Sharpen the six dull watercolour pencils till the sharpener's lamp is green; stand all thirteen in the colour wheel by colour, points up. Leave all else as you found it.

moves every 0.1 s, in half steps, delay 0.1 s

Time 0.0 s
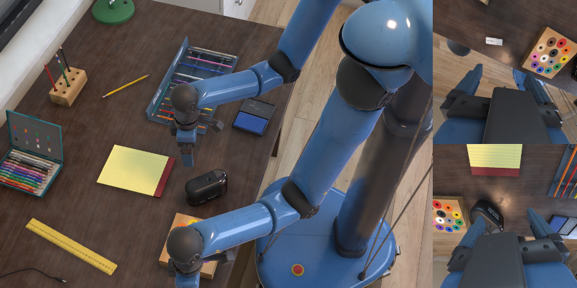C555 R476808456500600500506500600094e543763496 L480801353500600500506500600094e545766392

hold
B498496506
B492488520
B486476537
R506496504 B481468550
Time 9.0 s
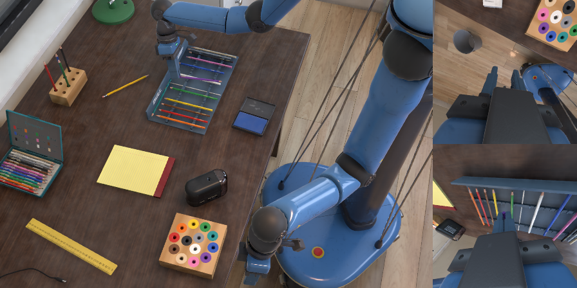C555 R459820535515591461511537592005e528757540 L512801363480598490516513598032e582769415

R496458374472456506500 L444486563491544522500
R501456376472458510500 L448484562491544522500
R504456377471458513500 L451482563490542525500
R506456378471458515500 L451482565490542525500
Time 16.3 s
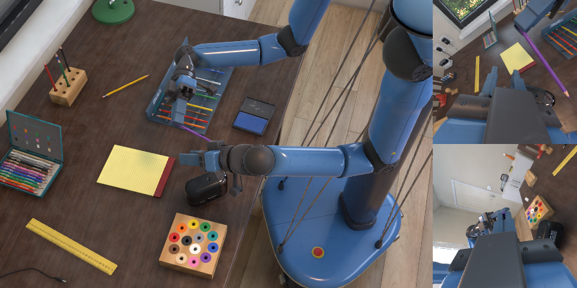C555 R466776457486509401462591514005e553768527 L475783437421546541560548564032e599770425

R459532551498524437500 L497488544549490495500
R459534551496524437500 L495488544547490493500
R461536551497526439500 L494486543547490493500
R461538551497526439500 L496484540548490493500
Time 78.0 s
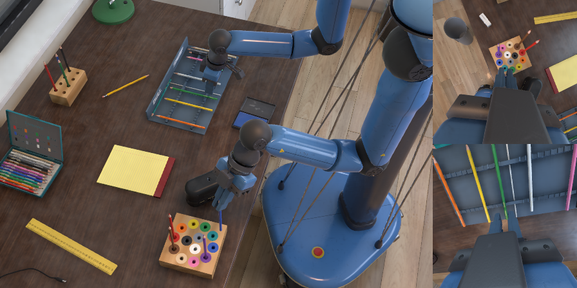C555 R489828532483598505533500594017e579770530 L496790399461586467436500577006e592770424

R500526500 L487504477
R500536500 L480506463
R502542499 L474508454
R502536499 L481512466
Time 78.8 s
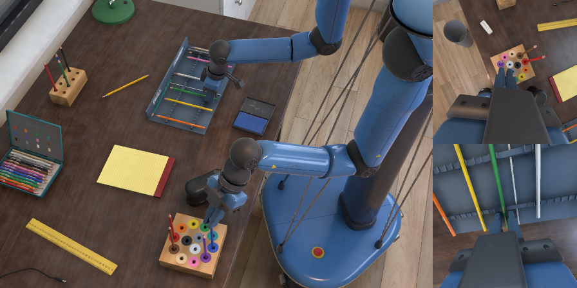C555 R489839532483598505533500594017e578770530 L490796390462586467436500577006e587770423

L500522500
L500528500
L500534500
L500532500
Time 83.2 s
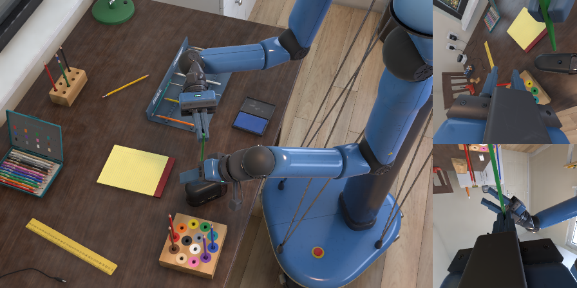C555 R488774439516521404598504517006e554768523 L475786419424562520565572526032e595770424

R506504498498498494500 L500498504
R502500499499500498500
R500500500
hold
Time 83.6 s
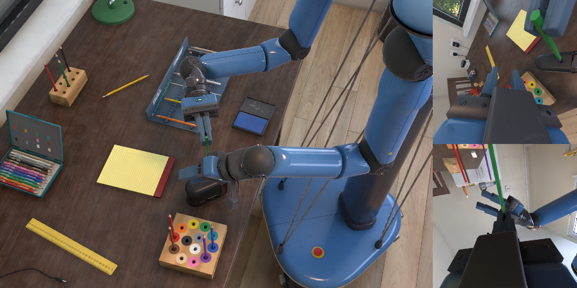C555 R489774438518518403598500518006e554768523 L475786420423561521564573523032e595770424

hold
hold
R500510500
R500522500
R500534500
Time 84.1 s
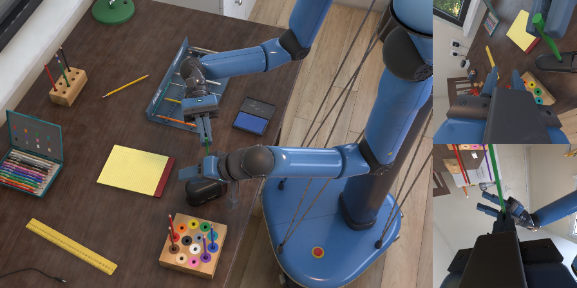C555 R489777438518518403598500518006e554768523 L475786420423561521564573523032e595770424

R500540500
R500540500
R500538500
R500536500
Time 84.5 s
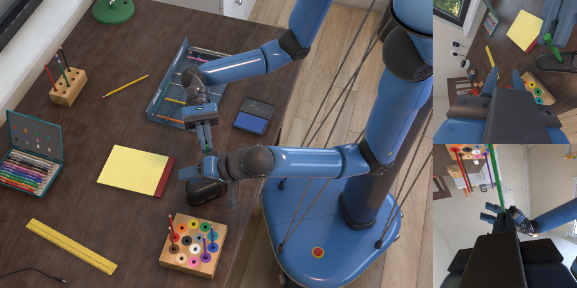C555 R489786438518518403598500518006e554768522 L475786420423561521564573523032e595770424

R502532499
R500524500
R499518498
hold
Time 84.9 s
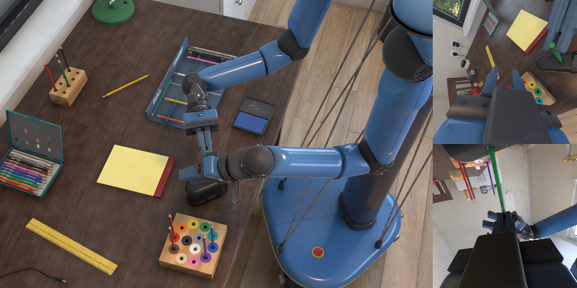C555 R489791438518517403598500518006e553767522 L475786420423561521564573523032e595770424

R500506500
hold
hold
hold
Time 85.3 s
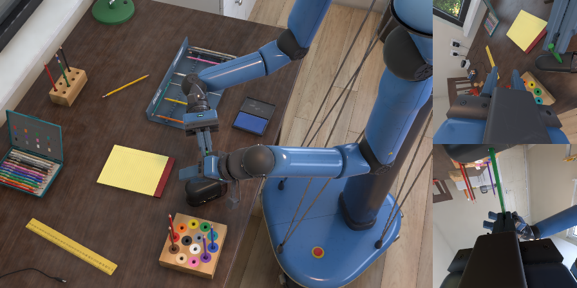C555 R489791438518517403598500518006e553767522 L475785420423561521564573523032e595770424

hold
hold
hold
hold
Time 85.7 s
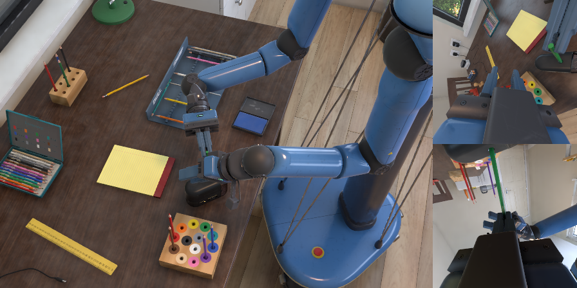C555 R489791438518517403598500518006e553767522 L475786420423561521564573523032e595770424

hold
hold
hold
hold
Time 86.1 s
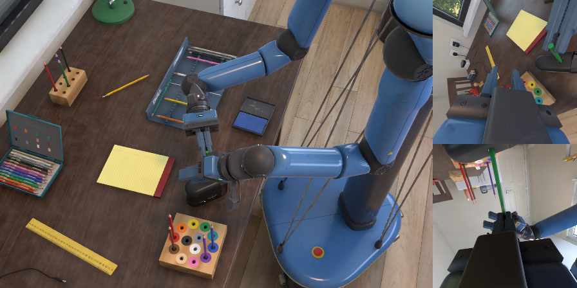C555 R489791438518517403598500518006e553767522 L475786420423561521564573523032e595770424

hold
hold
hold
hold
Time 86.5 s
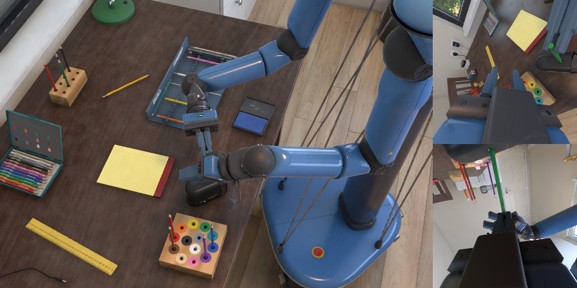C555 R489791438518517403598500518006e553767522 L475785420423561521564573523032e595770424

hold
hold
hold
R500492500 L496502501503500497500
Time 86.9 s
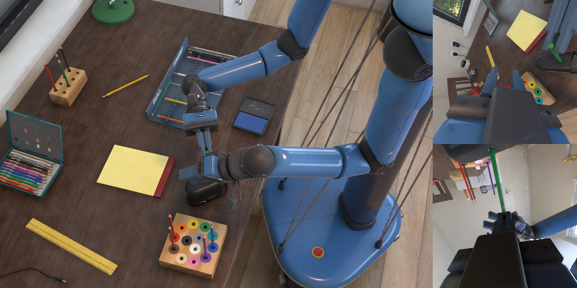C555 R489791438518517403598500518006e553767522 L475785420423561521564573523032e595770424

R502476499 L493504505506498493500
R502456499 L490508508511496490500
R501444502499500503500 L488510515517494483500
R501440504499496515500 L484512521523490476500
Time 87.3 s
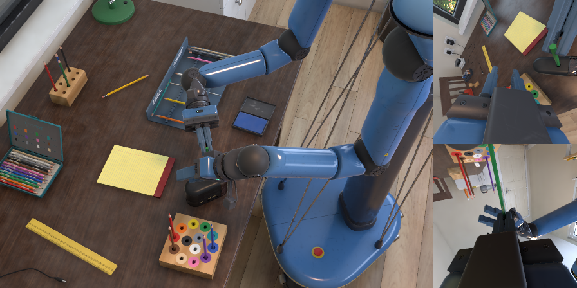C555 R489783438517518403598501518006e554768523 L473787422428565524569565531032e591770423

R500444506498492530500 L480514522526488473500
R495460508496486548500 L479516525529486468500
R493480511495482562500 L478516527532484465500
R493496515495482566500 L478514527532484465500
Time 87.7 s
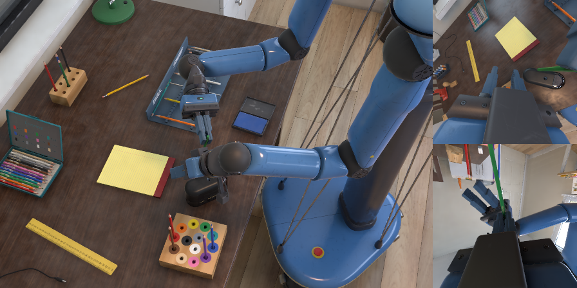C555 R489774440519523405590535526006e552767522 L469791427442574532577539550032e578769421

R493508522496482565500 L481510528530482466500
R495518527498482565500 L484506527527482464500
R495526532498482565500 L487506528527482462500
R495536538500480564500 L487504528527480462500
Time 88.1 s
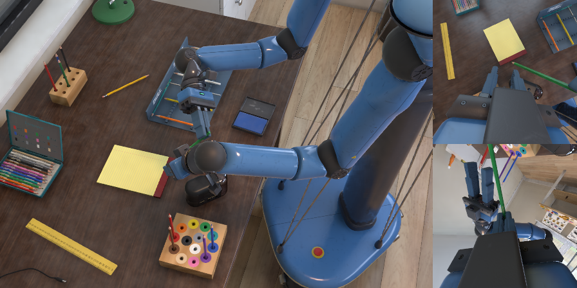C555 R487778446519530407558573536006e552767523 L465793433458580542575504566032e566766420

R496542542502480563500 L486500526527480462500
R497548544502480563500 L488498526525480463500
R496554546504478563500 L489498528524480461500
R495556549506478562500 L490498525522480460500
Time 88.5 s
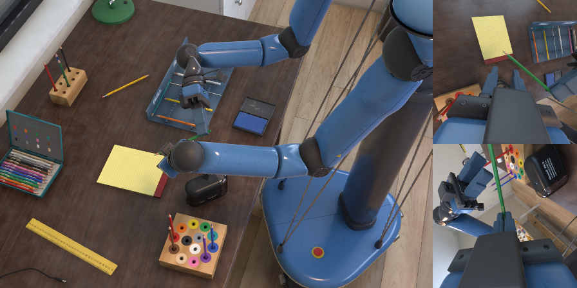C555 R486788455516541410511590543006e554768526 L462793440474581553560471574032e554762419

R493556551508478563500 L492496524522482460500
R491554550510476562500 L494494524522482460500
R488552547511474560500 L493492522519480459500
R487548545511472560500 L494492519519480459500
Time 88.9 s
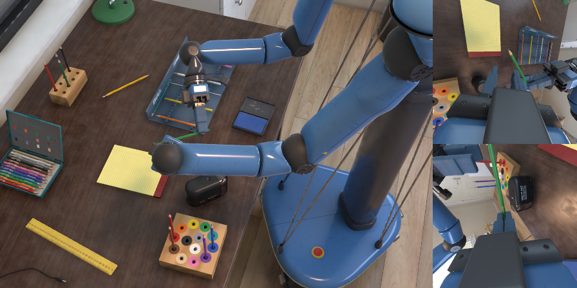C555 R484800466510553416462580546006e557769527 L460791445491578562535444575032e544756418

R484542544513472559500 L497492520519480459500
R482532537513474553500 L499494522517482460500
R481524530512476545500 L500496523516482458500
R486514520509482531500 L501500527514484463500
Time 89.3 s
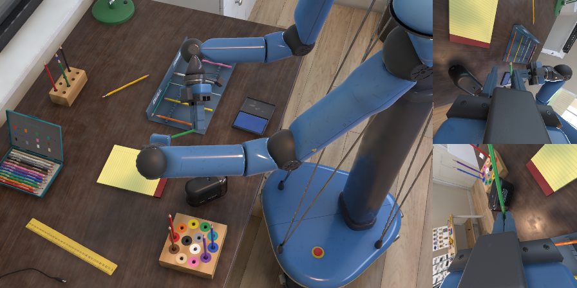C555 R480808475503563423426554541006e558769528 L460790450505569572503428569032e536750417

R490508512506488517500 L503506531510488471500
R496502506503494508500 L505514532506492481500
L506520534
L503520526
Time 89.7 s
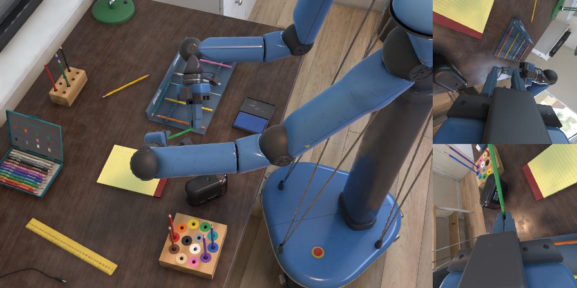C555 R479809477502566425420546538006e557769528 L460793457510564576487425565032e534748419

L502514516500500500500
L500506506
R500500500
hold
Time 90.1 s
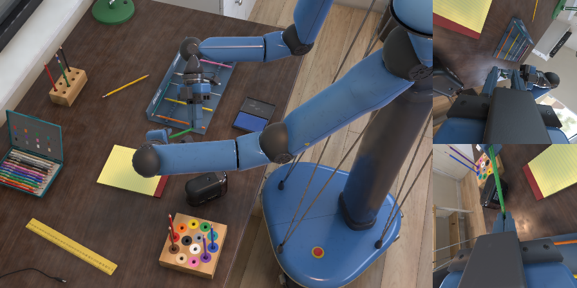C555 R479809477502566424420547538006e557769528 L461795459511564576487425565032e533748420

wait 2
L503498501500500500468
hold
L500500500
hold
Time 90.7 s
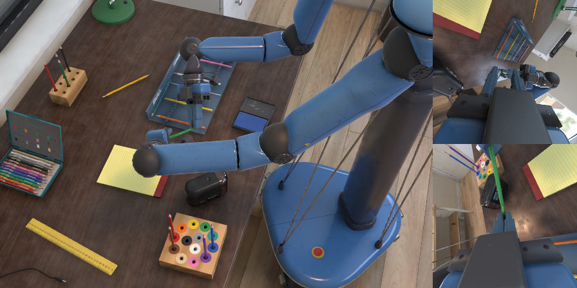C555 R479809477502565424420547538006e557769528 L461795459511564576487425565032e534748420

hold
hold
hold
hold
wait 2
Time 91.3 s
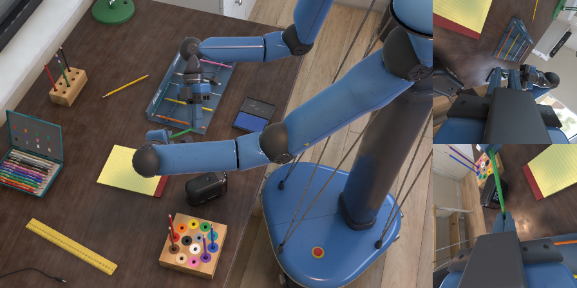C555 R479809477502565424420547538006e557769528 L461795459511564576487425565007e534748420

hold
hold
R500500500501500502514
R500500500501500502511
hold
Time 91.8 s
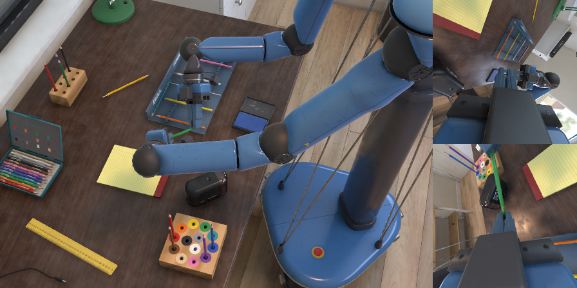C555 R479809477502566425420546538006e557769528 L461795459510564576487425565006e534748420

hold
hold
hold
R501496504 L496496495
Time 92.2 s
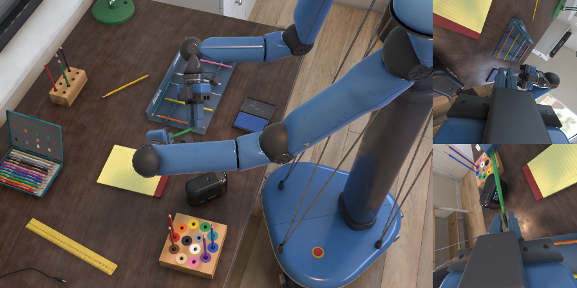C555 R479809477502566425420546538017e557769528 L461795459511564576487425565006e534748420

R500490513 L491492486497500503500
R500488523503508497500 L483484477488496509500
R500490534510518492500 L475478467477492519500
R502498540516530486500 L471468455465488528500
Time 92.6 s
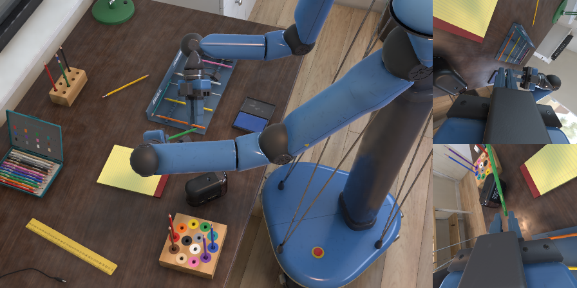C555 R479807481499568427424547545017e559769529 L457792454503571570491430571006e534749419

R502508540521542482500 L469454445459480534500
R500512540525550482500 L477442438456474537500
R500516545526552484500 L496438431453470534500
R500520547526550484500 L518442427453464530500
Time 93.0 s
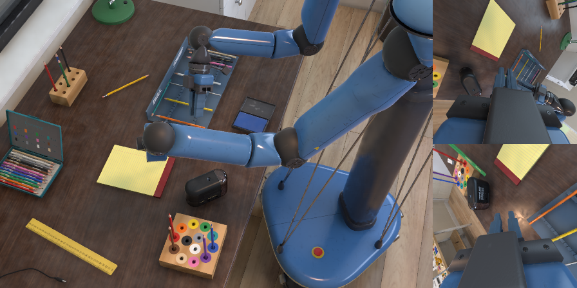C555 R479810491486581443452545575017e567770529 L452780440472587541491455589006e544756421

R502526551528550483500 L538450424456458525500
R505532554531550484500 L560468425459454517500
R508538557531550484500 L581492425466450511500
R511542560531550486500 L599520434470452505500
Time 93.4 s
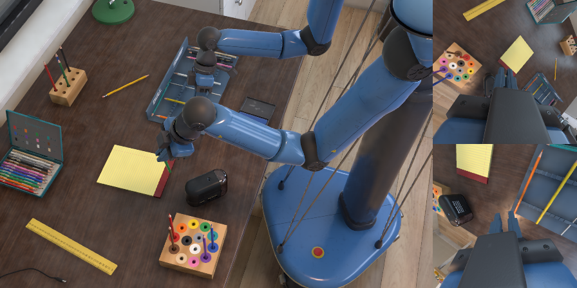C555 R480817503480593469490529595017e571770530 L464773424451587500464480591006e561764423

R517544564534548488500 L607546443473456497500
R520540561531544491500 L601560456478464493500
R518534553527538492500 L587562470484472491500
R515526539521528494500 L564552483488480492500
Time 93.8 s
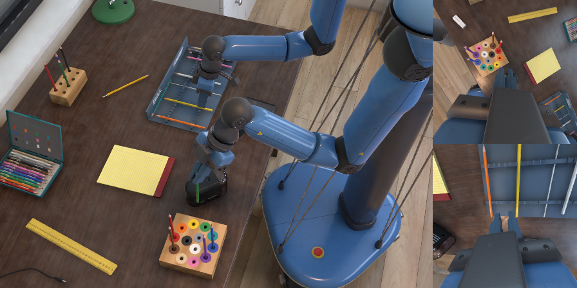C555 R484826517482598500527505596017e573770530 L488785413458586471438496579006e582770424

R510518526514518497500 L541538491492488495500
R505510513506508500500 L522522496496494495500
L510510498
R501500502 L502502499
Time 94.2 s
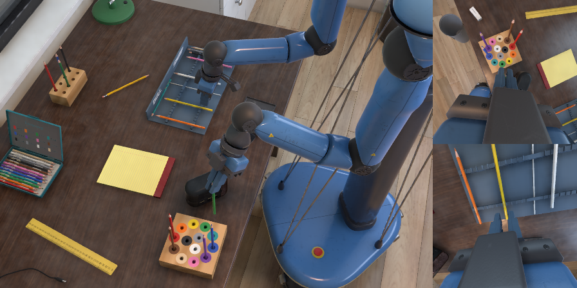C555 R485828520483598506533500595017e574770530 L492789412462586467435500576006e587770424

hold
hold
hold
R499512498 L491502493
R499526498502502499500 L481504484
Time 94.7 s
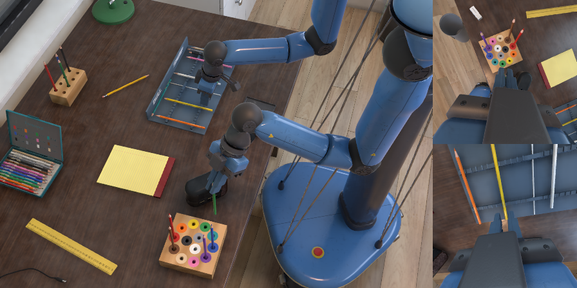C555 R485829520483598506532500595017e574770530 L492790412462587468435500576006e587770424

R500538500 L471506474
R500542500 L466508470
R500536500 L475512477
R500524500 L490518489
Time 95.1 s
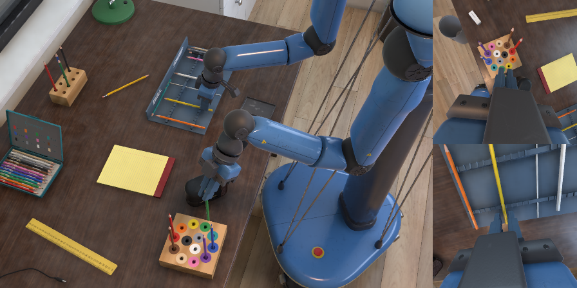C555 R485837520483598507533499594017e573770530 L485791406462587468435500576006e582770424

R500510500 L499520496
L501522502
L501522502
L502524499
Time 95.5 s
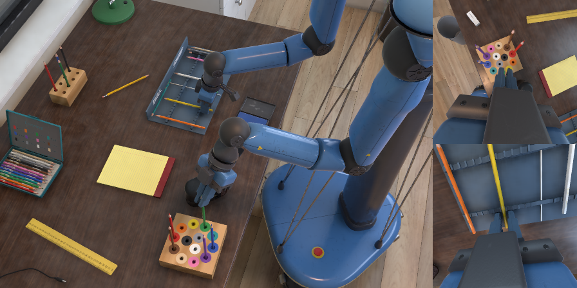C555 R485839520483598507533499594017e573770530 L484796406462587467435500576006e583770424

L502530499
L500534500
L500530500
L500524500
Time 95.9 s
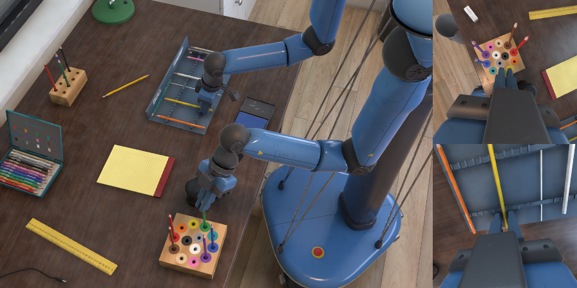C555 R485839520483598507533499594017e573770530 L484803405462587467435500576006e585770424

L500514500
hold
R500500500500500500483
hold
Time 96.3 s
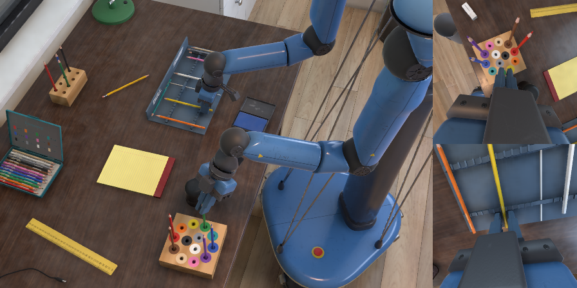C555 R485839520483598506533500594017e573770530 L484805405462586467435500576006e585770424

hold
hold
hold
hold
hold
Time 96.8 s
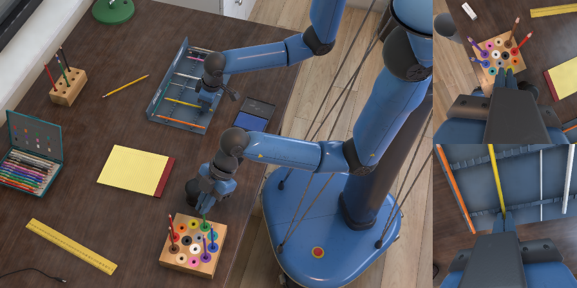C555 R485839520483598507533500594006e573770530 L484805405462586467435500576006e585770424

hold
L501502502500500500514
L501502502500500500509
L500502500
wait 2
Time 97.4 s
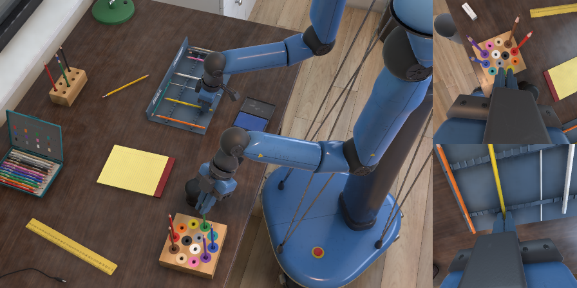C555 R485839520483598507533499594006e573770530 L484805406462586467435500576015e585770424

hold
R502494499 L503494501
R502480499 L508484504
R499460498497500499500 L515468512500502500500
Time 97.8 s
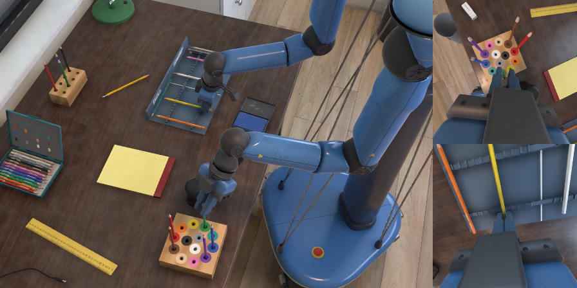C555 R485838520483598507533500594006e573770530 L485805406462586467435500576015e586770424

R497438497 L521450518500506500500
R492424477488506502500 L519444523496518500517
R490420444470514505500 L509452524490538497500
R487418419456520503500 L498464524487554499500
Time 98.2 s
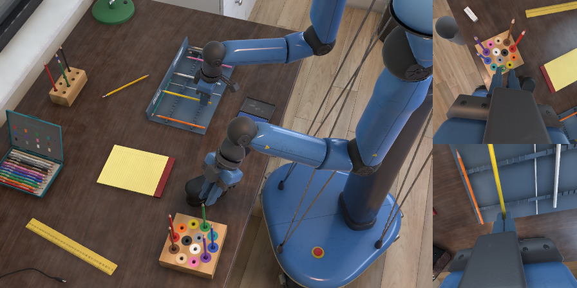C555 R484824516482598499536507593006e573770530 L488794410458586470444502583015e589770424

R482418406451520501500 L495474521483558500500
R481416403448520498500 L494480517481558501500
R482416406447520496500 L490486512480558503500
R483416408448520492500 L490492508479556506500
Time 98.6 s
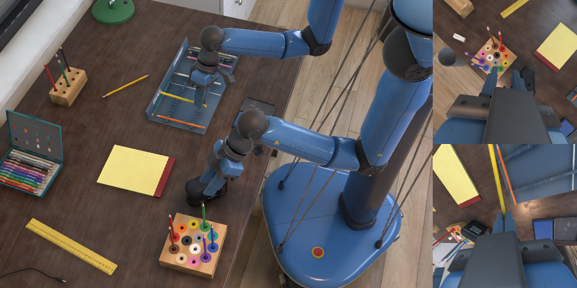C555 R480803493479591464552542575006e569770529 L487789415446582481490516598032e593770424

R484418406448518485500 L491494503479554508500
R486422405447516479500 L489496500477554508500
R491424405448514474500 L489500498476554509500
R498428407450512467500 L487502499476552511500
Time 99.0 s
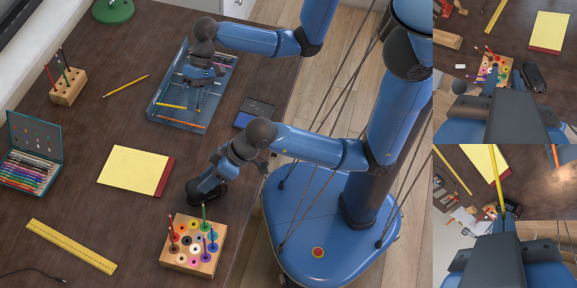C555 R477788475483576438565556551006e560769527 L485788415436576491524531592032e598770424

R505436409451510460500 L485504499475552513500
R511450415454508455500 L483502500473550514500
R517462419458506449500 L482498504473548514500
R524474425461504446500 L480496509473548514500
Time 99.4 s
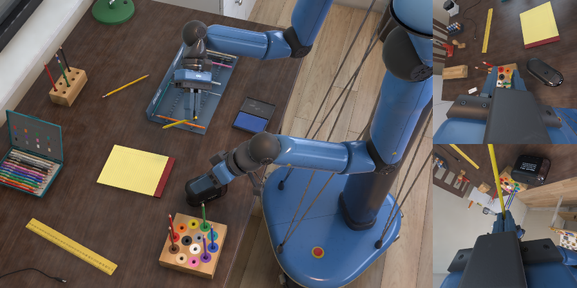C555 R479776456498553415584547527006e554768525 L482788415428569503552551569032e600770425

R530486431464502443500 L480492514471548515500
R534498441469500445500 L480488516473546514500
R532506454474500452500 L483488517477538513500
R525510469482500462500 L486490514483528511500
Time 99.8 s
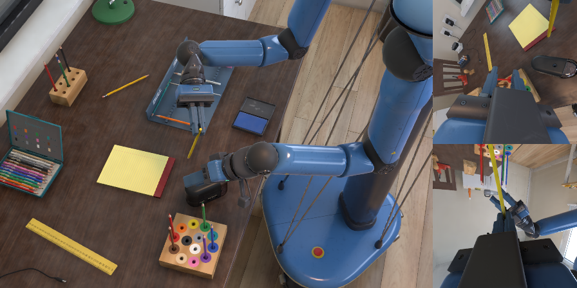C555 R487773440515525404598511518006e553767523 L477786418424563517564569533032e597770425

R517508483489500476500 L491494510489520506500
R510504492495500487500 L496496506495512504500
R504502499498500494500
hold
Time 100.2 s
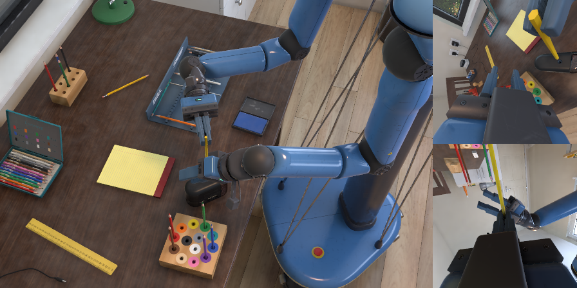C555 R489774438518518403598500518006e554768523 L475786420424561521564573523032e596770424

hold
hold
hold
R502510499
R501522497
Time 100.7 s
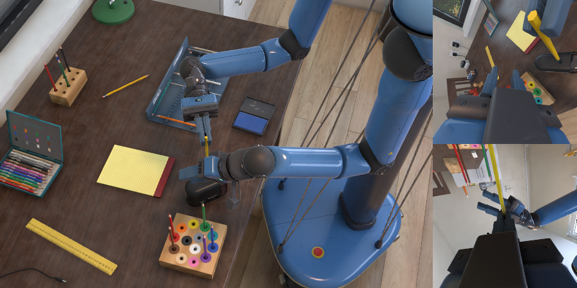C555 R489775438518518403598500518006e554768523 L475786420424561521564573523032e596770424

R502532499
R502538499
R500540500
R497540499
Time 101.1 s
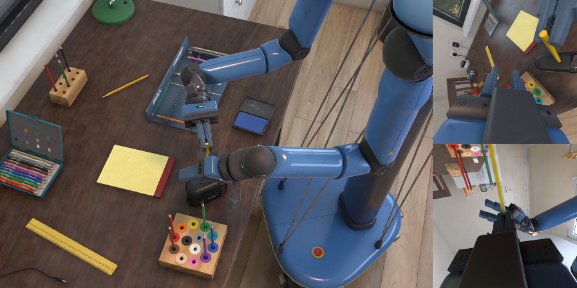C555 R489784438518518403598500518006e554768523 L476786420424561521564573523032e596770424

R497536499
R500532500
R500526500
R500518500
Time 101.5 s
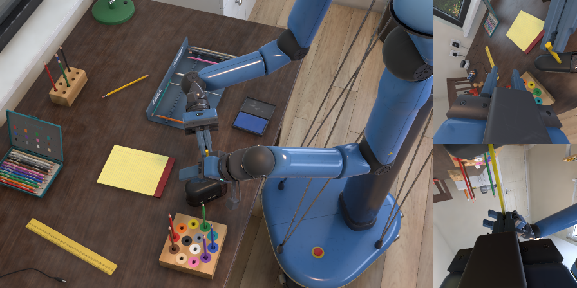C555 R489791438518518403598500518006e553767522 L475786420424561521564573523032e596770424

hold
hold
R500504500
hold
